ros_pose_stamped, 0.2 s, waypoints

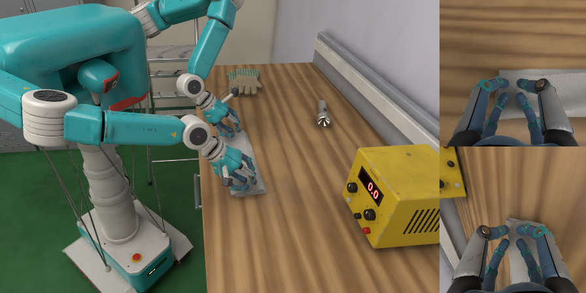R 622 94 866, 45 46 -77, -89 12 -45, 21, tips 0 -17 123, 17 0 123, 0 17 123, -17 0 123. L 443 266 864, 44 46 -77, 89 -11 45, 22, tips 0 18 123, 17 0 123, 0 -17 123, -17 0 123. Camera 935 -406 1413, -51 62 -60, 77 64 0
right_pose: {position: {x: 0.6222, y: 0.0938, z: 0.8657}, orientation: {x: -0.665, y: 0.664, z: 0.003, w: 0.342}}
right_gripper: {position: 0.0212}
right_thumb: {thumb_x: 0.0000, thumb_y: -0.0174, thumb_z: 0.1232}
right_index: {index_x: 0.0168, index_y: 0.0000, index_z: 0.1226}
right_middle: {middle_x: 0.0000, middle_y: 0.0173, middle_z: 0.1229}
right_ring: {ring_x: -0.0168, ring_y: 0.0000, ring_z: 0.1227}
left_pose: {position: {x: 0.4433, y: 0.2660, z: 0.8637}, orientation: {x: -0.664, y: -0.667, z: -0.338, w: 0.004}}
left_gripper: {position: 0.0220}
left_thumb: {thumb_x: 0.0000, thumb_y: 0.0179, thumb_z: 0.1230}
left_index: {index_x: 0.0173, index_y: 0.0000, index_z: 0.1228}
left_middle: {middle_x: 0.0000, middle_y: -0.0175, middle_z: 0.1226}
left_ring: {ring_x: -0.0175, ring_y: 0.0000, ring_z: 0.1228}

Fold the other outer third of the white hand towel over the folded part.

right_pose: {position: {x: 0.6218, y: 0.0943, z: 0.8875}, orientation: {x: -0.667, y: 0.665, z: 0.002, w: 0.337}}
right_gripper: {position: 0.0281}
right_thumb: {thumb_x: 0.0000, thumb_y: -0.0199, thumb_z: 0.1236}
right_index: {index_x: 0.0205, index_y: 0.0000, index_z: 0.1229}
right_middle: {middle_x: 0.0000, middle_y: 0.0210, middle_z: 0.1234}
right_ring: {ring_x: -0.0206, ring_y: 0.0000, ring_z: 0.1230}
left_pose: {position: {x: 0.4440, y: 0.2661, z: 0.8845}, orientation: {x: -0.665, y: -0.669, z: -0.331, w: 0.002}}
left_gripper: {position: 0.0270}
left_thumb: {thumb_x: 0.0000, thumb_y: 0.0198, thumb_z: 0.1236}
left_index: {index_x: 0.0210, index_y: 0.0000, index_z: 0.1233}
left_middle: {middle_x: 0.0000, middle_y: -0.0197, middle_z: 0.1230}
left_ring: {ring_x: -0.0207, ring_y: 0.0000, ring_z: 0.1235}
